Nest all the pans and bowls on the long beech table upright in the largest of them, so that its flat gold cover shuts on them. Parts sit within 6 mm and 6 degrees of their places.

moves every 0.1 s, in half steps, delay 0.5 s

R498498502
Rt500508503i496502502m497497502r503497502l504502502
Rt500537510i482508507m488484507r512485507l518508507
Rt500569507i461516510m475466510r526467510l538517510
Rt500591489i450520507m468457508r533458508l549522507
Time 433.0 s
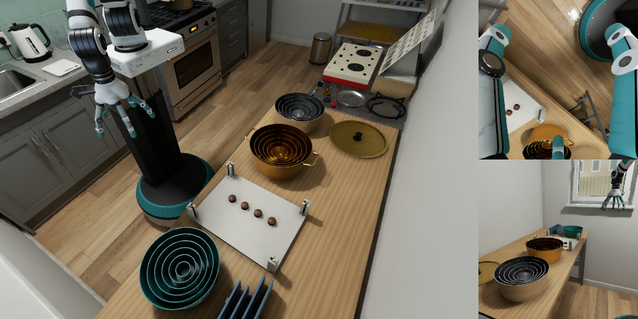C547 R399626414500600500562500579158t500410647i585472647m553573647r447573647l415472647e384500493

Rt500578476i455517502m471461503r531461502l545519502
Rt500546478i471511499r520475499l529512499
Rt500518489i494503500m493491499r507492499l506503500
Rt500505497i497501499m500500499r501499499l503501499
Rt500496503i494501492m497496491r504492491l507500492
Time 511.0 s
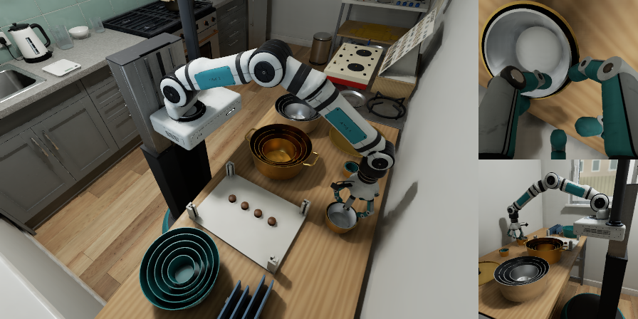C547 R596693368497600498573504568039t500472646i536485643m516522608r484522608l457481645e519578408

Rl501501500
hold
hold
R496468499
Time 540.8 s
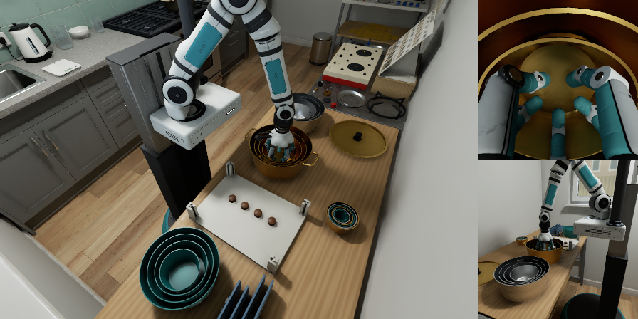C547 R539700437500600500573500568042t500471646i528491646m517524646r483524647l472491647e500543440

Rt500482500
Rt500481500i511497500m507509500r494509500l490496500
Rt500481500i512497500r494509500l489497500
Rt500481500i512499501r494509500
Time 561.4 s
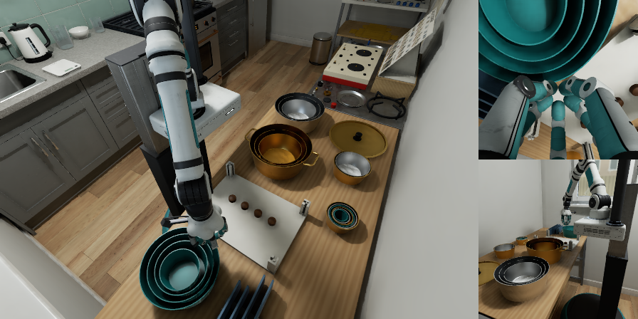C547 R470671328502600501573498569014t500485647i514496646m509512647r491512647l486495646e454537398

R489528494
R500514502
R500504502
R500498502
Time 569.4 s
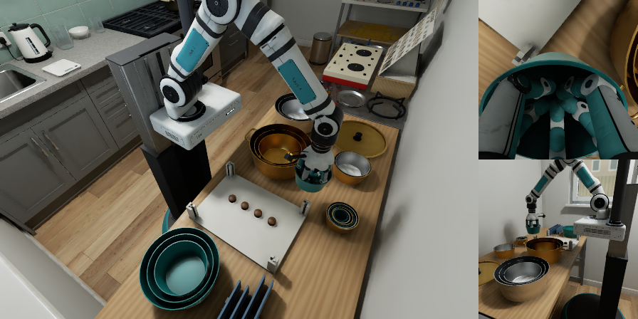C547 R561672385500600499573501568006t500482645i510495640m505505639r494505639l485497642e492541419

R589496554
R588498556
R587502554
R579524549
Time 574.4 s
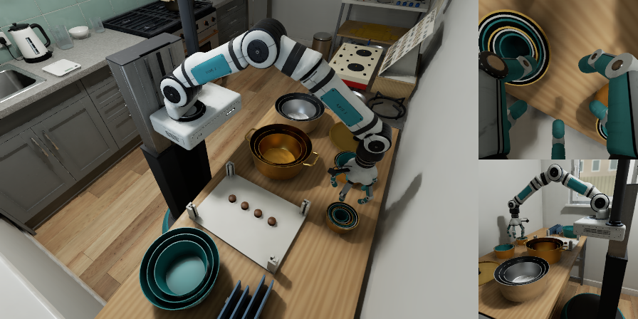C547 R593682374500600500573500568091t500446647i551483646m531543646r469543646l449483647e514566411

R496502497500500500500
hold
hold
R498516500
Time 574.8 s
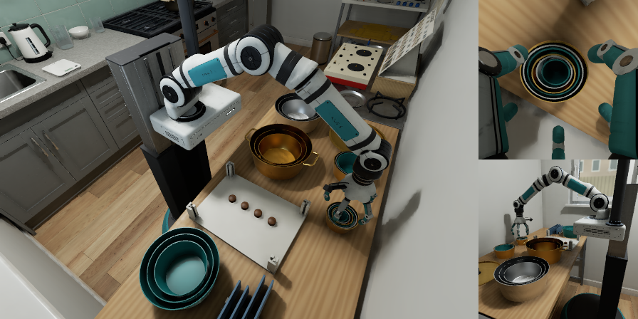C547 R586683360500600500573500568118t500432647i564479647m539555647r461554647l436479647e511568404

R498534500
R498538502
R498530502
R498524502
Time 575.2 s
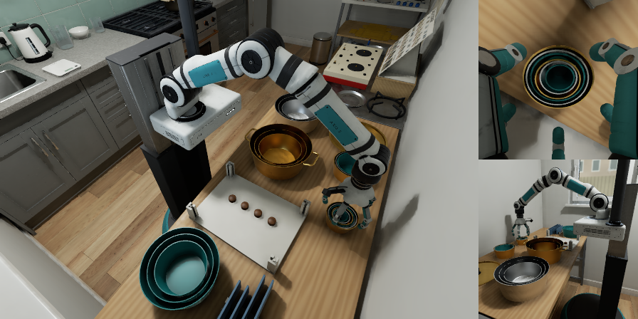C547 R586685359500600500573500568121t500431647i565479647m540556647r460556647l435479647e511569404

R496520499
R496510499
hold
hold
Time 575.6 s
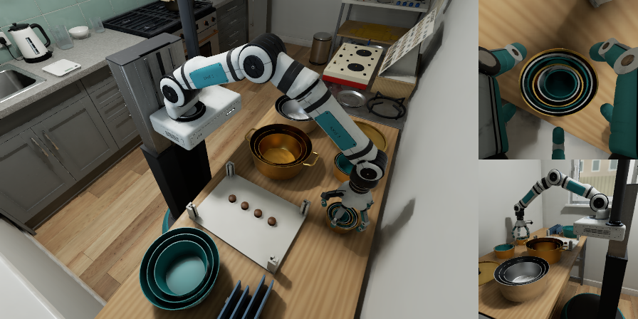C547 R586691359500600500573500568121t500431647i565479646m540556647r460556647l434479647e513572403

hold
R498498500t500505500i496501500m498497500r502497500l503501500
Rt500508500i493502500m496494500r504494500l506502500
Rt500511500i490503500m495492500r506492500l509503500
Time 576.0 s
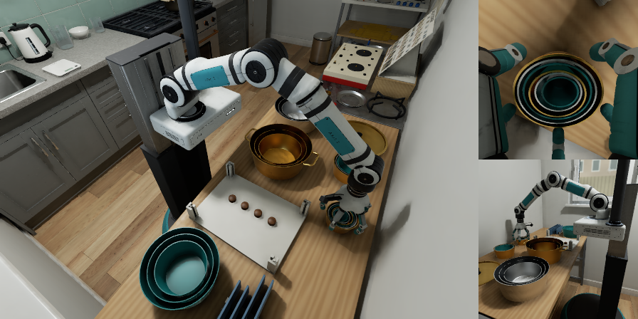C547 R586695359500600500573500568121t500431647i565479646m540556647r460556647l434479647e514575402

Rt500509500i489504500m494491500r506491500l511503500
Rt500495500i489504500m493491500r507491500l511503500
Rt500501500i492503500m495493500r505493500l507502500
Rt500516499i474509496m484478496r516478496l526509496
Rt500531495i456515487m474463487r527464487l543515487
Rt500534492i451517482m470459482r530459482l549517482
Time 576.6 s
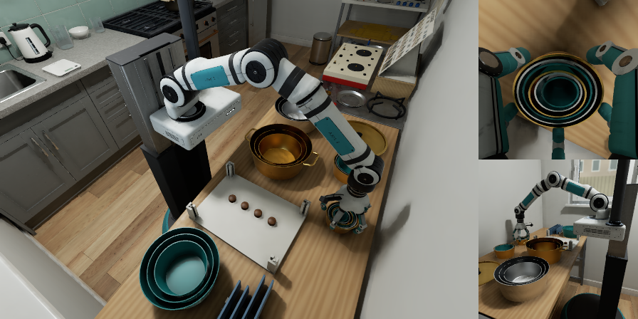C547 R586695359500600500573500568109t500438647i559480646m537551647r463551647l439481647e514575402

hold
hold
hold
Rt500531493m471458482
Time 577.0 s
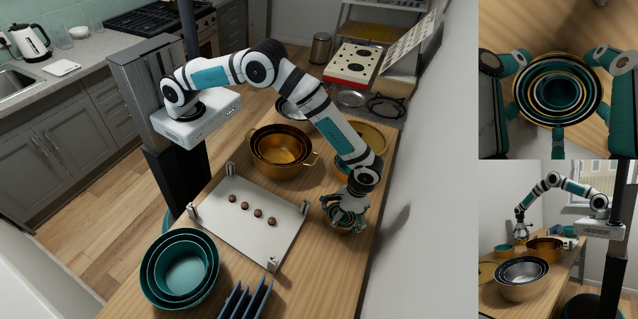C547 R586696359500600500573500568104t500439647i557481647m535548647r465548647l443481647e514575402

hold
R498494500
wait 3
R498484500r530460483l547518483
R498472500
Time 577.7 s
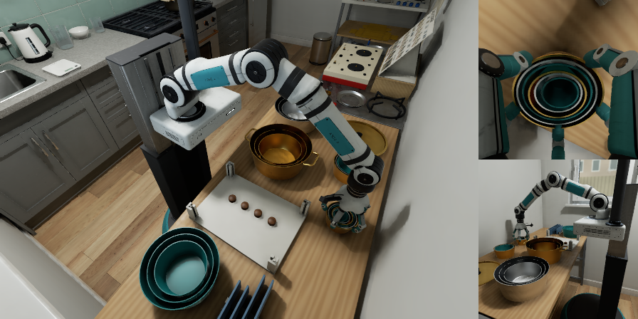C547 R586696359500600500573500568102t500441646i556482646m534548647r465548646l444481646e514575402

R496458499
R496452501
R498454500
R498466500
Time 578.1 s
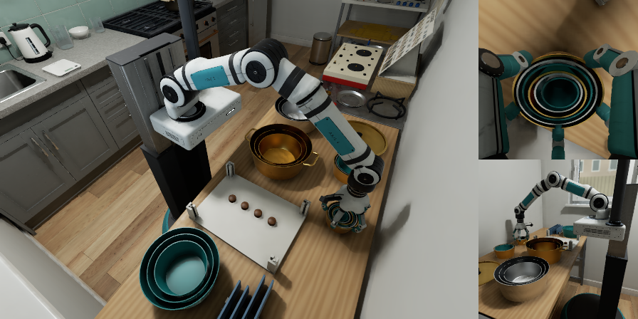C547 R586695359500600500573500568102t500440646i556482646m534548647r465548646l444481646e514575402

R498480500
hold
hold
hold
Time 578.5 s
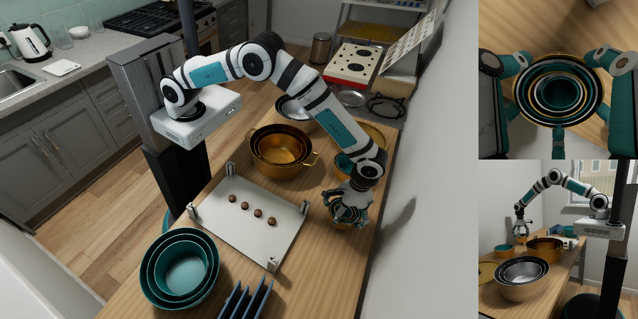C547 R586687359500600500573500568103t500441646i556482646m534548647r465548646l444481646e512570403

hold
hold
R496498499
Ri451516482l546519483
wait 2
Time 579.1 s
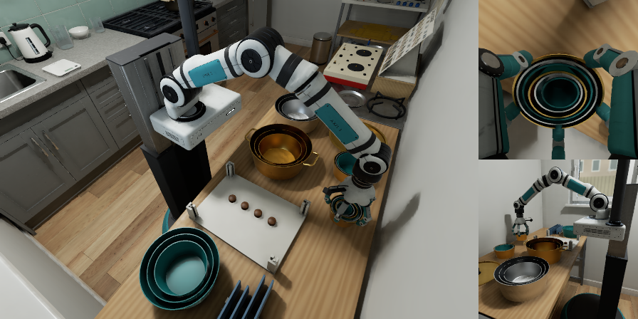C547 R586684359500600500573500568103t500441646i556482646m534548647r465548646l444481646e511568404

R497478504
R501458508
R512446528
R522448552
R533464574
R537484587
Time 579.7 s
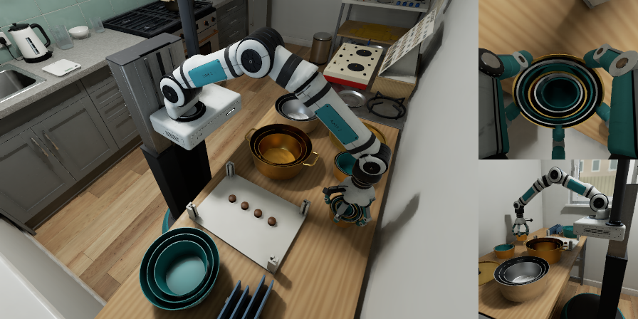C547 R586684359500600500573500568103t500441646i556482646m535548647r466548646l444482646e511568404

R540496591
R542496592
R542496594
R540496593
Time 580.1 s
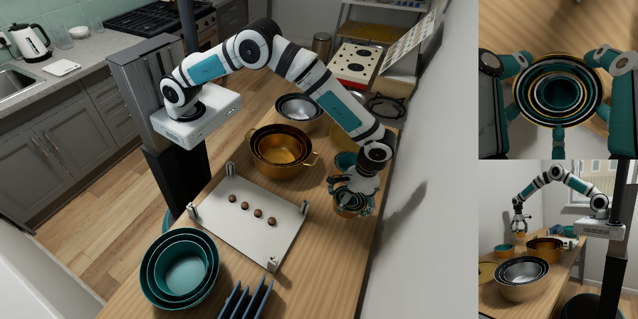C547 R589675365500600500573500568103t500441646i556482646m535548647r466548646l444482646e510563408

R540496591
R540496591
R539506589
R536518581
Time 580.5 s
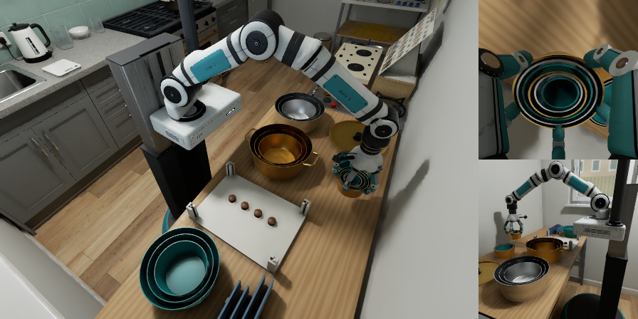C547 R598673384500600500573500568103t500441646i556482646m535548647r466548646l444482646e514563417

R522538552
R507554521
R499548504m472458483l546520483
R498532500
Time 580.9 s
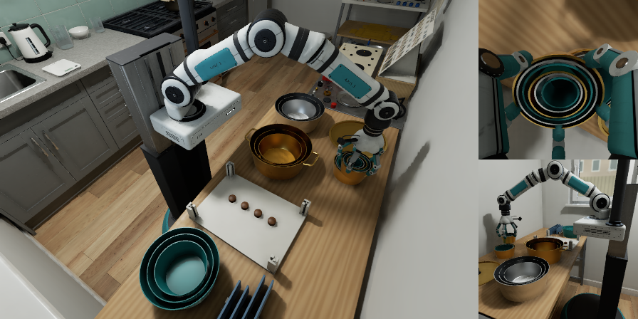C547 R607673404500600500573500568103t500441646i556482646m535548647r466548646l444482646e518565426

R496520499
R496516499
R496508499
hold
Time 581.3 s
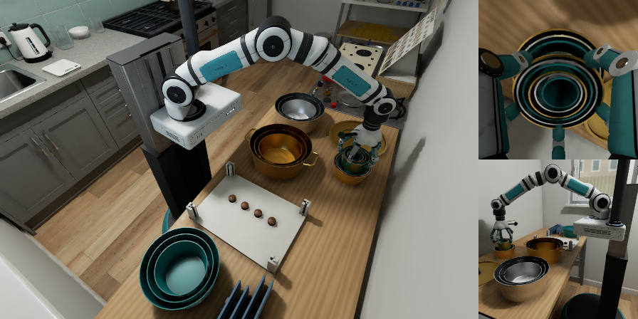C547 R613682416500600500573501568103t500441646i556482646m535548647r466548646l444482646e523572431

hold
hold
Ri452517482m471459483
R498498500t500516498i474510495m484477495r516478495l525511495
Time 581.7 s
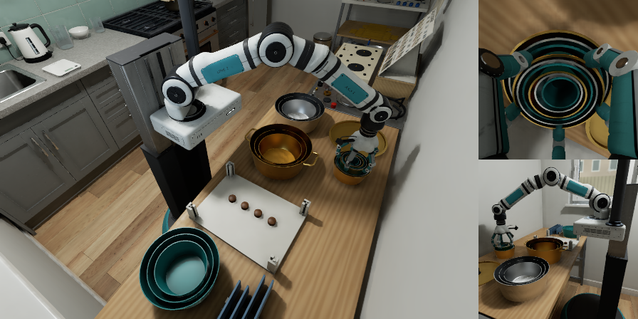C547 R613688417500600500573500568103t500441646i556482646m535548647r466548646l444482646e525575431

Rt500499500i500500501m500500501r500500501l500500501
Rr500501500
Rt500499500i500499500m501500500l499500500
Ri499500500r500500499
Rt500499500i500500499m500500499l500500499
Rt500496500i503499500m502503500r497503500l496499500
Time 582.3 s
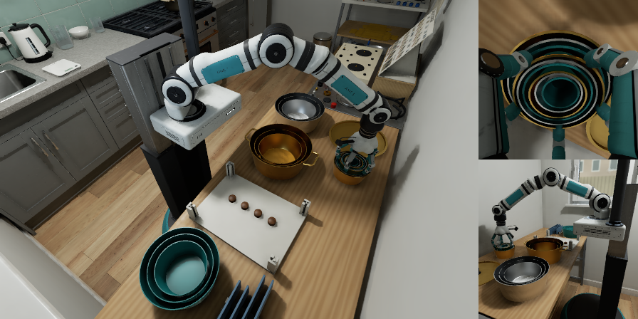C547 R613689416500600500573500568104t500440646i557482647m535549647r466549646l444482646e525576431

Rt500494500i506498500m503505500r496504501l493498500
Rt500496500i505499500m502504500r496504500l494498500
Rl497499500
Rr499500500
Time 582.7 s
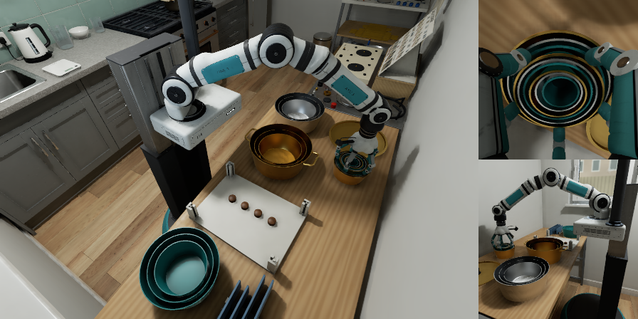C547 R613689416500600500573500568109t500438646i559481647m537551647r465551646l442481647e525576431

hold
hold
hold
R496468499t500502500i499500500m500499500r501499500l501500500
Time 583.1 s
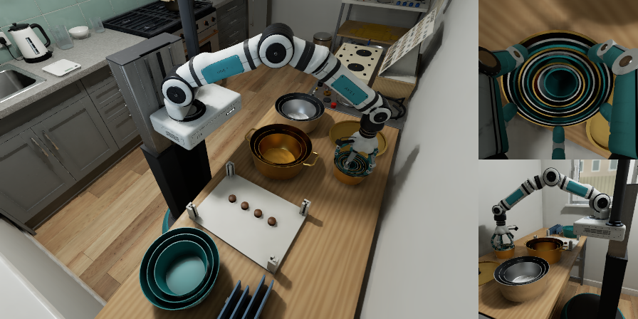C547 R613689416500600500573500568118t500433647i564479647m539555647r461555647l436479647e525576431

R495438503t500506500i495501500m498496500r503496500l505501500
R489420520t500509500i492502500m496493500r505494500l508502500
R479424541t500510500i490503500m494491500r506492500l510503500
R469446566t500508500i489504500m493491500r507491500l511504500
R460472585i489504500m493491500r507490500l511504500
R457490592t500504500i495502500m497496500r503496500l505502500
R457496592t500504500i495501500m497496500r503496500l505502500
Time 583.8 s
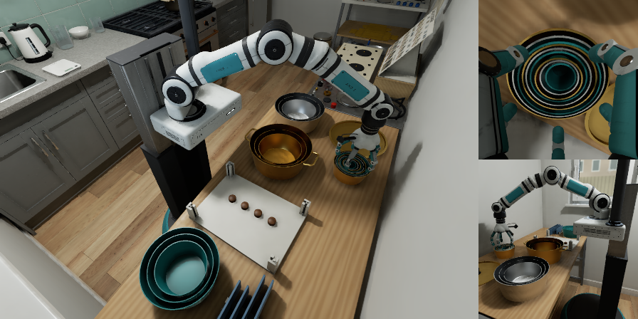C547 R613683417500600500573500568115t500435647i563480647m539554647r461553647l437479647e523572431

R457498592t500505500
R457496594t500503500i495502499m497495499r503495499l505502499
R457498594t500510498i485505496m491487496r509487496l515505496
R457498594t500501500i498501500m499498500r501498500l502500500
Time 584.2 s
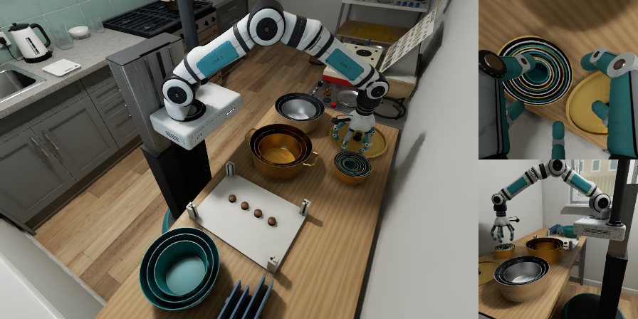C547 R607671430500600500573500568092t500446647i551484647m532544647r469543647l449483647e517560438

R459498593i504499501m502503501r498503501l497499501
R457498592
R457496594
R457498594l498499500
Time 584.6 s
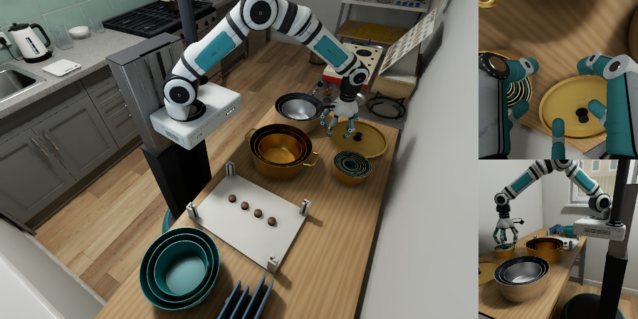C547 R598671450501600500573500568082t500450647i546485647m529540647r471540647l454485647e511554446

R457498594
R457498592
R459498593
R459500591
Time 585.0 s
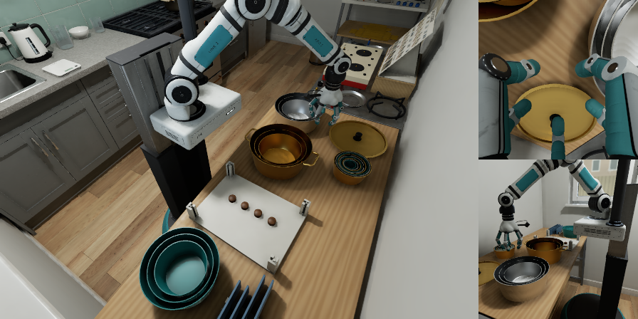C547 R589671471500600499573500568078t500452646i544486647m528538647r473538647l456486646e507550455

R464512575
R473526556
R485530532
R492524513
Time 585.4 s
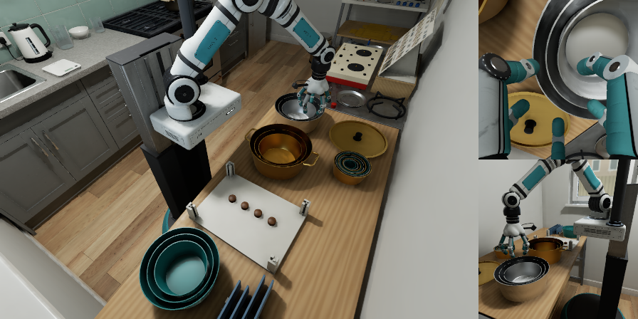C547 R580671491500600499573500568080t500452647i546485647m529539647r472539647l454485647e502548464

R496514501
hold
hold
hold
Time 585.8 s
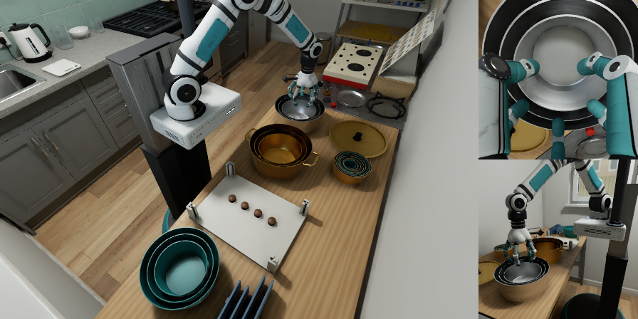C547 R573674508500600499573500568080t500452647i546485647m529539647r472539647l454485647e501549471

hold
R498518498
R498540498
R498562498
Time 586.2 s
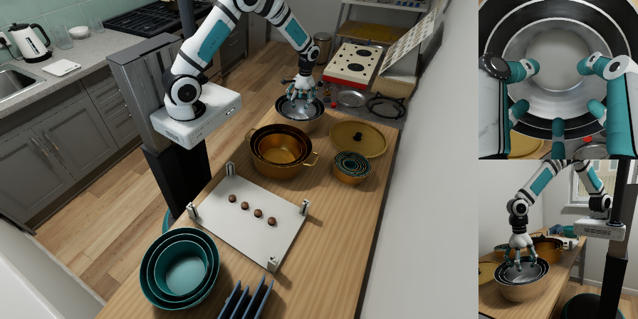C547 R572678510500600500573500568080t500452647i546485647m529539647r472539647l454485647e502551473

R500574500
R498578498
R496570497
R496550497
R498530500
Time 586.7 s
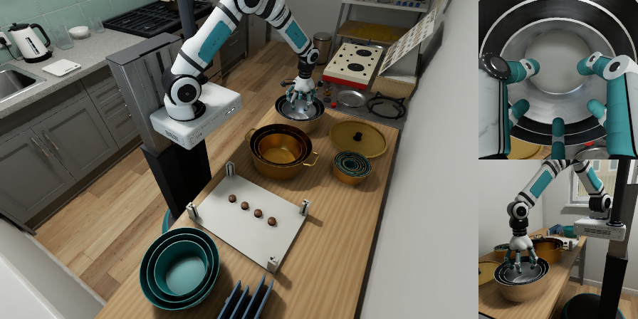C547 R572682509500600500573500568080t500452647i546485647m529539647r472539647l454485647e503553474

R498514500
hold
hold
hold
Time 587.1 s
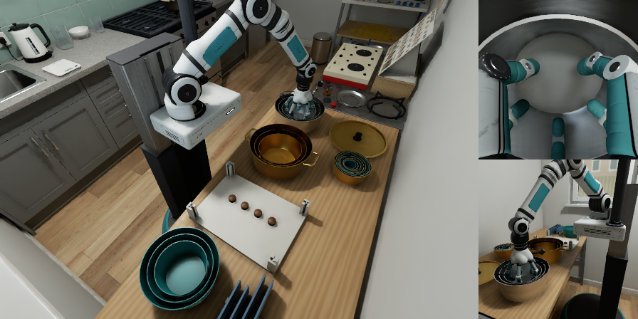C547 R573699509500600500573500568080t500452647i546485647m529539647r472539647l454485647e510562477

Rt500496500i503499500m502503500r498503500l496499500
Rt500493500i507498500m504506500r496506500l493498500
Rt500490500i510497500m506508500r494508500l490497500
Rt500489500i511496500m507509500r493509500l489497500
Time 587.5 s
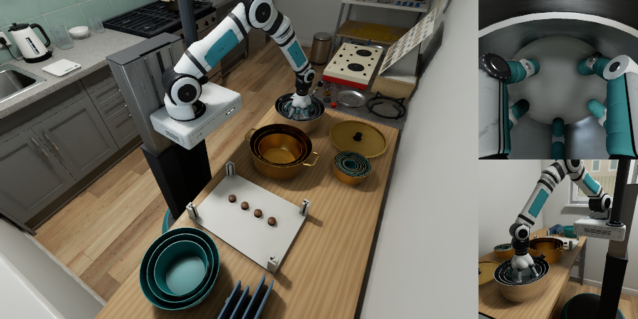C547 R573703509500600500573500568080t500452647i546485647m529539647r472539647l454485647e511564478

Rt500489500i511496500m507510500r493510500l489497500
Rt500488500i514495500m509513500r491512500l485495500
Rt500484499i519494499m512518499r487517499l479493499
Rt500479498i526492497m516523497r483523497l473491497
Rt500476496i532489495m520528495r480528495l467490495
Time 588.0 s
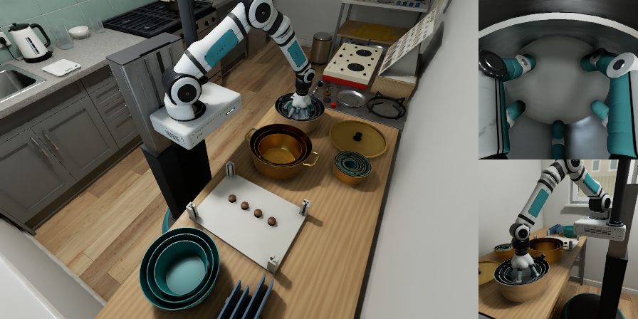C547 R573703509500600500573500568095t500444647i553483647m533545647r468545647l447483647e511564478

Rt500471495i539487493m525534492r476534492l461488492
Rt500466493i545485488m529540487r472539487l455486487
Rt500497502l456486486
Rt500498502i541486485r473535485
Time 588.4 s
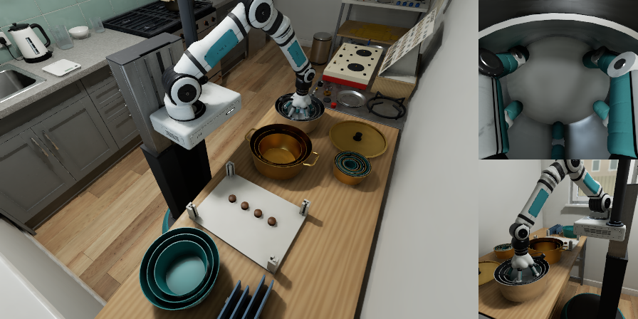C547 R573703509500600500573500568106t500434648i556482648m534547649r465548649l443481649e511564478

Ri542484484m526534484
Rt500493501i542481483m526531485r473530485l457482483
Rt500486499
Rt500480497
Rt500473494
